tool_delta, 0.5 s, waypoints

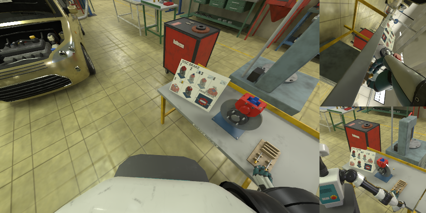R 618 737 59, 77 20 60, -61 0 79, 25, tips 15 27 125, 24 67 125, 6 67 125, -10 40 66, -22 39 60. Base. Camera 1508, 0 81 59, 100 0 0

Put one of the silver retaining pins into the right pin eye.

R500500500500500500489t500505500i500495500m500495500l500500500 B500500500
